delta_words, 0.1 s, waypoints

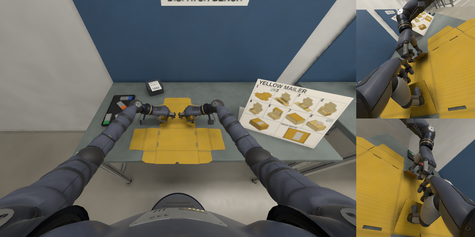R 48 608 467, -32 94 7, -92 -33 19, 21, tips 17 24 103, 16 77 108, 6 44 74, -10 40 66, -21 39 60. L -61 606 465, 32 94 7, -92 33 -20, 23, tips 17 -22 104, 16 -77 108, 6 -44 74, -10 -40 66, -21 -39 59. Base. Head 0 52. Camera 646, 0 78 62, 100 0 0

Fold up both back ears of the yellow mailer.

R left 13 down 22 tipaway 1 tipleft 4 open 5t499492502i500500500m500500500r500500500l500500500 L right 13 down 23 away 1 tipaway 1 tipright 4 open 4t499507501i500500500m500500501r500500500l501500500 B500500500 E498500
